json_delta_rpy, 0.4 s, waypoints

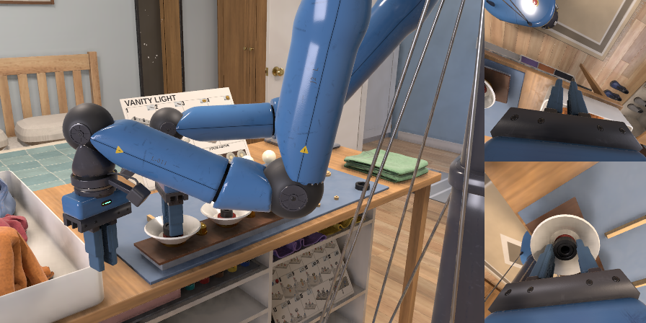R 457 180 878, 0 0 -100, 88 -48 0, 43. L 369 420 932, 0 0 -100, 0 100 0, 14. Base. Camera -226 811 1319, 58 -75 -31, -79 -61 0

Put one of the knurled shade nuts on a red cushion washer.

{"right": {"position": {"x": 0.1, "y": 0.1, "z": -2.2}, "rotation": {"roll": 0.0, "pitch": 0.0, "yaw": -3.1}, "grip": 0.62}, "left": {"position": {"x": 0.5, "y": 0.3, "z": -0.4}}, "base": {"forward": 0.1, "left": 0.1, "turn_left": 0.0}}
